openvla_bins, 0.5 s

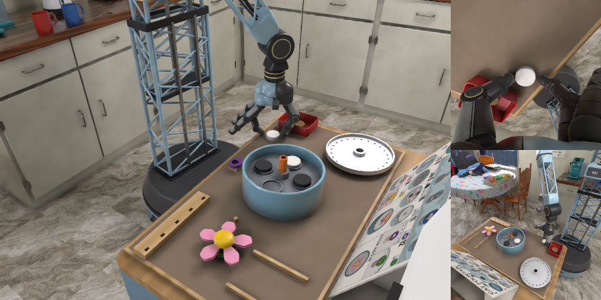R 150 -63 1171, 4 82 57, -99 -3 11, 49, tips 0 -37 176, 30 125 157, 0 35 178, -30 123 159. Camera 666, -4 -82 -58

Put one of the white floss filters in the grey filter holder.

129 130 129 128 128 128 81 128 128 128 128 128 128 128 128 128 128 128 128
